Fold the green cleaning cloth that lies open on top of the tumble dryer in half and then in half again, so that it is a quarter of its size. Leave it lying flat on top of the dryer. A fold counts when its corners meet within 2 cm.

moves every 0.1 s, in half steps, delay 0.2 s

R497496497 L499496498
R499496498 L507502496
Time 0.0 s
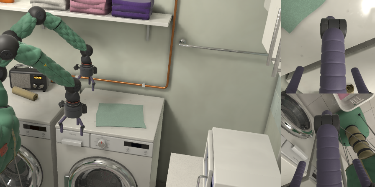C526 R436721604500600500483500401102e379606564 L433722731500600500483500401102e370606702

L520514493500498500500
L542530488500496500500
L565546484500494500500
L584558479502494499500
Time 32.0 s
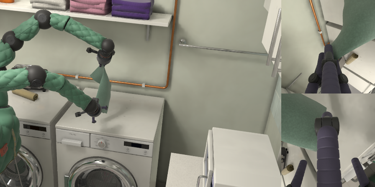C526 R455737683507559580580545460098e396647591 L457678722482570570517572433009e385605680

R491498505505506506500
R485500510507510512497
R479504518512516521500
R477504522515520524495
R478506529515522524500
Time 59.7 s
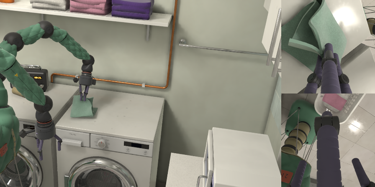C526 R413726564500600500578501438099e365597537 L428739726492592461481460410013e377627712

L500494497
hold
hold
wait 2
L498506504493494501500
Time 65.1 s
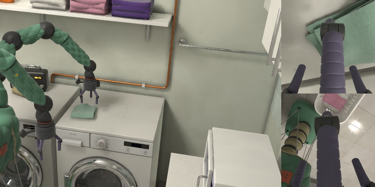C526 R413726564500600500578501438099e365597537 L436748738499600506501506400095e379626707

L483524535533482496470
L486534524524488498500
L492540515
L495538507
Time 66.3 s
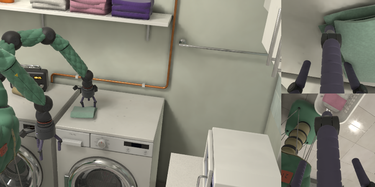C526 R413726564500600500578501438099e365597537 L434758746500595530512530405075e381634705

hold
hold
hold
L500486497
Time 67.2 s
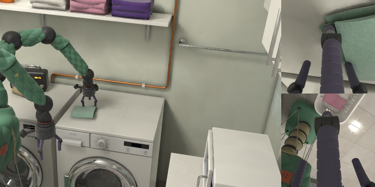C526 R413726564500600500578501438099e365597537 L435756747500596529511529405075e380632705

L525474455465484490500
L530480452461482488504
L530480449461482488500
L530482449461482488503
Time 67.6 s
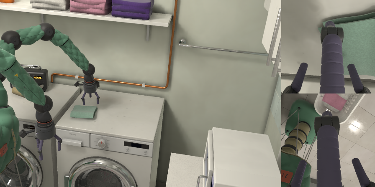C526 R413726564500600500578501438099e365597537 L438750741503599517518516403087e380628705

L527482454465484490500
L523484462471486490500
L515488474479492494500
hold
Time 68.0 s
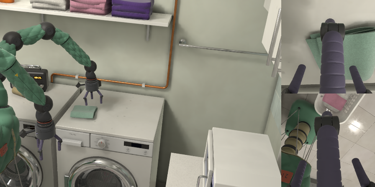C526 R413726564500600500578501438099e365597537 L443748734508600497528495404095e380627707

hold
hold
hold
L502504499499492493500
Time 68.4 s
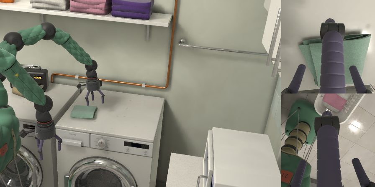C526 R413726564500600500578501438099e365597537 L445747731511599489531486406095e380628708

L506512498497484487500
L512524495492476481500
L515532496491474476500
L512542498492478481500
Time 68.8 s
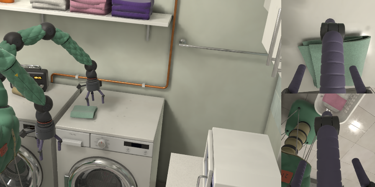C526 R413726564500600500578501438099e365597537 L446748731514598489533484407095e380628708

L507548499496484485500
L503546500
L499538498499496496490
L495520504499498498500
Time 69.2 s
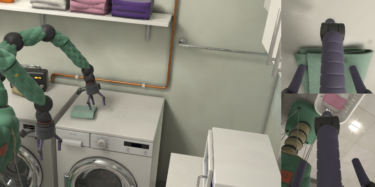C526 R413726564500600500578501438099e365597537 L448754731525596487543476413095e379632710

L492504509497500500490
L489496512494500500500
L489494515
L487494516493500501490
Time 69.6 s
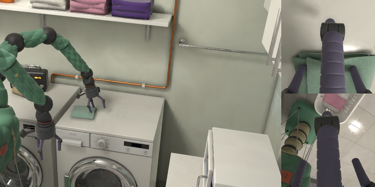C526 R413726564500600500578501438099e365597537 L448759731527595486544475414094e380635711

L487494516493500501490
L487494516490500501490
L489494515492500499490
L492496509492500499500
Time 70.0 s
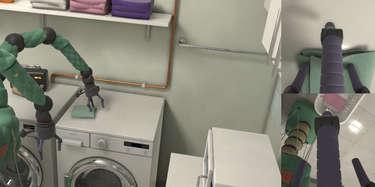C526 R413726564500600500578501438099e365597537 L447758734527595483544472415084e379636713

L495496504496500498490
L497498500497500500490
L499496498500500500490
L497498497500502500490
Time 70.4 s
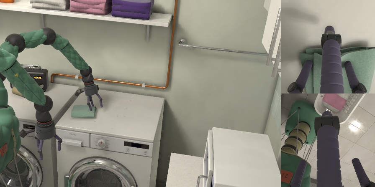C526 R413726564500600500578501438099e365597537 L445758736527594479544469416068e379637714

L497498497500502500490
L497498497500500500496
hold
hold
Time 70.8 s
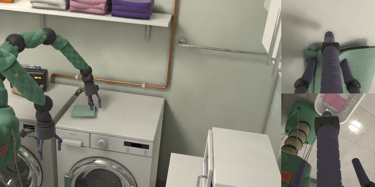C526 R413726564500600500578501438099e365597537 L445758736527594479544469416049e379637715

hold
hold
L497482497
L496464498500502500506
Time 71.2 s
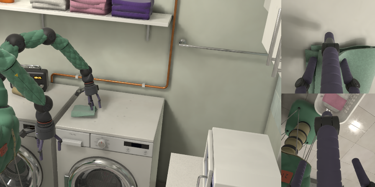C526 R413726564500600500578501438099e365597537 L445758736527594479544469416051e379637715

L488446502504508502500
L478436505509514505509
L466436510518524509500
L455440514523530512511
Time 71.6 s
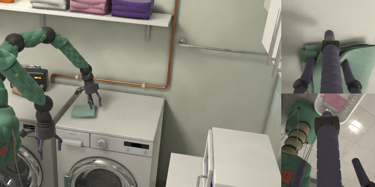C526 R413726564500600500578501438099e365597537 L445754736526594479543469415058e378634714

L449446517526534515500
L444446521527536517512
L444448521527538517500
L443448519527538517513
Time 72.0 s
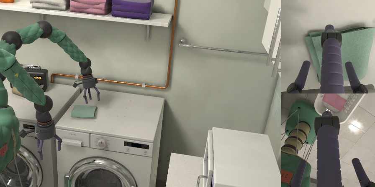C526 R413726564500600500578501438099e365597537 L439745738519597486532481407076e374626711

L443448519527538517500
L446448519527536517509
L452452517526532515500
L460460515522528513500
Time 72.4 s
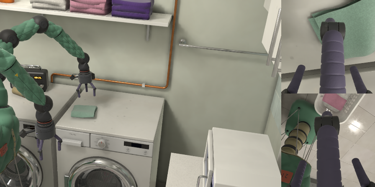C526 R413726564500600500578501438099e365597537 L430738741508600498513497401096e370618708

L472474508
L484486503507510505500
hold
hold
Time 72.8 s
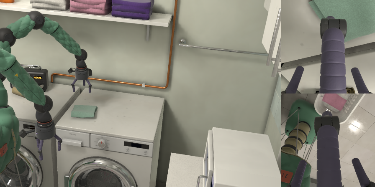C526 R413726564500600500578501438099e365597537 L424731744502600509497509400102e366612704

hold
L508500509500508500500
L521508522498518501500
L538516539497530503500
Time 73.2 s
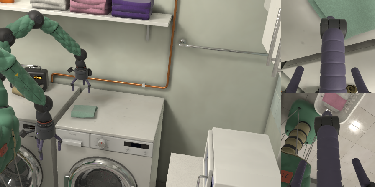C526 R413726564500600500578501438099e365597537 L423731744501599510495510401102e366612704

L550524550494540502500
L559528558494546502500
L561532561494550502500
L561538561496550501500
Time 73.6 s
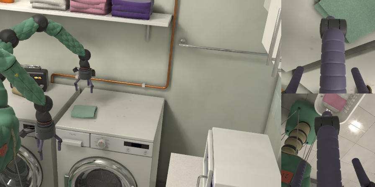C526 R413726564500600500578501438099e365597537 L429734750501600508479508403102e370617707

L561544561496550501500
L559558558496546501500
L556568555496544501500
L554580552496542501500
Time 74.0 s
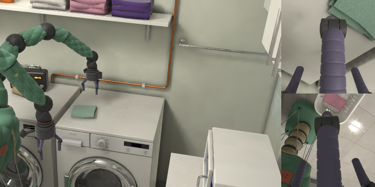C526 R413726564500600500578501438099e365597537 L439741760501600504453504412102e378630713

L550582550496540501500
L542574543498536501500
L534560534498528501500
L520538520500518500500
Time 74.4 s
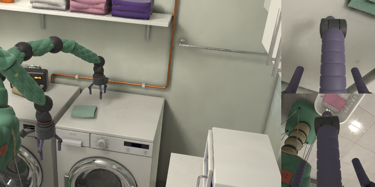C526 R413726564500600500578500438099e365597537 L448753769500600500434500425102e387650718

hold
L501504502
hold
hold
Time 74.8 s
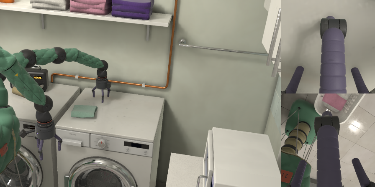C526 R413726564500600500578501438099e365597537 L452760773499600500426499432102e391666719

hold
L490488485495496504495
L481480471491490508487
L469470450486482514500
L462466436481476521479
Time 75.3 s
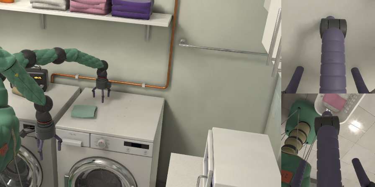C526 R413726564500600500578501438099e365597537 L452760773499600500427499432102e391666719

L457466427478474524500
L454474421475472526492
L453484416475472526500
L456496414475472526495
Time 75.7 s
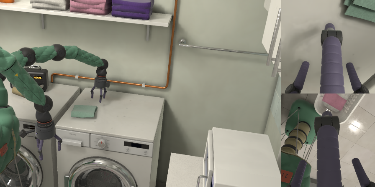C526 R413726564500600500578501438099e365597537 L447756764491599490435487425081e391661718

L462506417480476522500
L471514425483480517500
L481516443489488512500
L488514458
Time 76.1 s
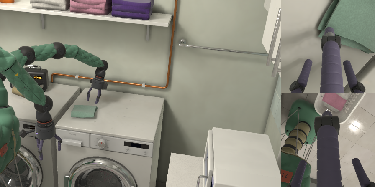C526 R413726564500600500578501438099e365597537 L441755751480595476450469419069e391658717

L494510468
L497504474
L498498476
L498496478
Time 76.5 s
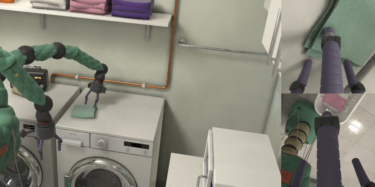C526 R413726564500600500578501438099e365597537 L439758744477593470456463418069e391658716

L499496480
L499496483
hold
L498496491
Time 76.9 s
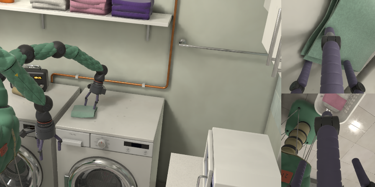C526 R413726564500600500578501438099e365597537 L439758740477593470456463418069e392656715

hold
hold
hold
L497492505
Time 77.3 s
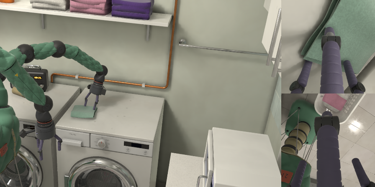C526 R413726564500600500578501438099e365597537 L439759739477592470456462418069e392655715

L497488513
L496474517
L496458517502500499505
L497440518506496495500
L498426523512494490516
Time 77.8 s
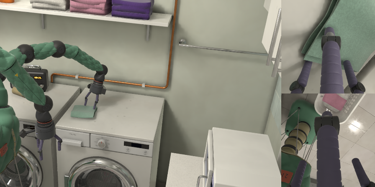C526 R413726564500600500578501438099e365597537 L439757740477593470456462418069e391655715

L499420527521490485500
L499418530529486481523
L500418531535482479500
L500422531538482476509
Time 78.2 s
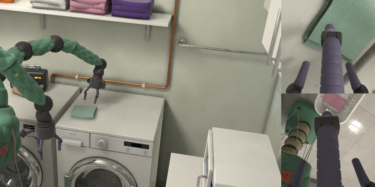C526 R413726564500600500578501438099e365597537 L439748744482595474457469415085e388646715

L500430528533484477500
L499440524529488481500
L499460514518492487500
L499476508
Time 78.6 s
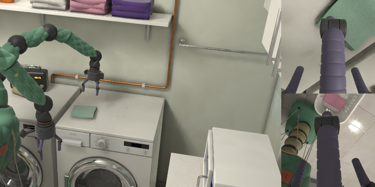C526 R413726564500600500578501438099e365597537 L439736749495600492463491408102e381629712

hold
L497494500
hold
hold
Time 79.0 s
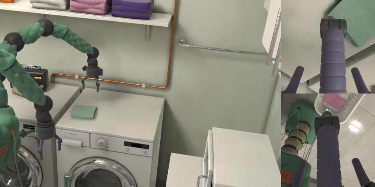C526 R413726564500600500578501438099e365597537 L439732751500600500466500406102e377623710

L499508490493496495496
L500524482485492492490
L502544472474488488500
L503556463467486483483
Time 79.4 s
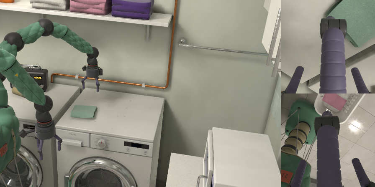C526 R413726564500600500578501438099e365597537 L439732751501600498467499406102e377623710

L505562459463484481500
L505566456462484480478
L505566459463486481500
L503568463467490483479
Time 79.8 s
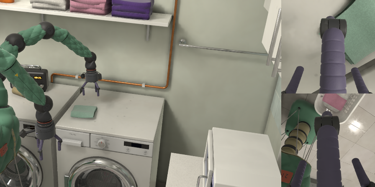C526 R413726564500600500578501438099e365597537 L440741745510598482473485405101e377628713

L500566472477496488500
L497562481486502493500
L497550487493506498500
L495536491497508500494
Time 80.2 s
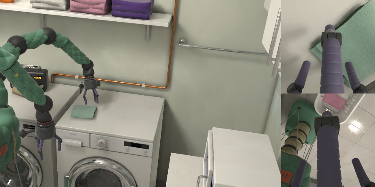C526 R413726564500600500578501438099e365597537 L441753740519592467476471407077e378637718

L495518491498512501500
L494506492500518500496
L494500490498522501500
L494500490498524501496
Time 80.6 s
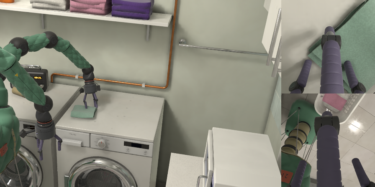C526 R413726564500600500578501438099e365597537 L441758739518591464471469409069e380644719

L493500488498524501500
L494498490497522503500
L495496491493516511500
L496492495487510519505
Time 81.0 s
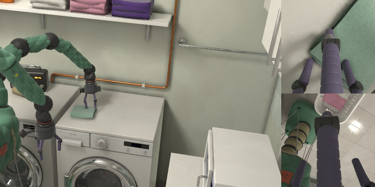C526 R413726564500600500578501438099e365597537 L440759738512591461461468414063e381645719

L499490496485504526500
L500490497483502527500
L499490496487500522500
hold
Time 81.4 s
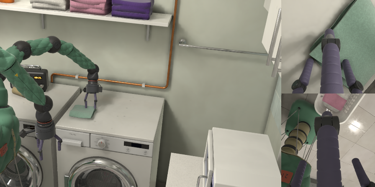C526 R413726564500600500578501438099e365597537 L440758737502589455459459418065e384650720

hold
hold
hold
hold
